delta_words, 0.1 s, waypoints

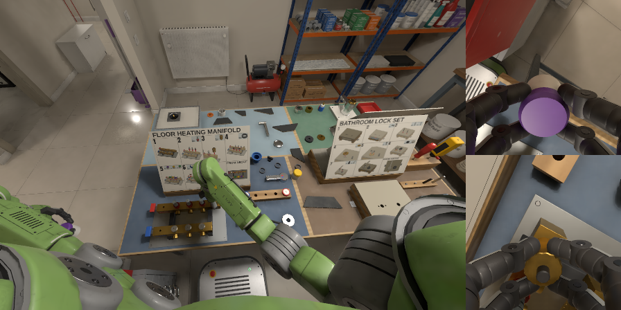R -81 735 282, 0 100 0, 58 0 -81, 5, tips 19 -10 145, 18 11 145, -18 10 145, -18 -11 145. L -579 636 138, 0 100 0, -60 0 80, 21, tips 18 19 145, 18 -18 145, -18 -17 145, -18 18 145. Base. Head -6 54. Camera 844, 0 81 58, 100 0 0

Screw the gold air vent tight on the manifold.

R right 1 up 2 away 1 cw 39 close 5t499511495i500482491m500483492r500519491 L right 0 tipaway 0 close 16t498482492i509525488m509523489r509475488 B500500500 E503499
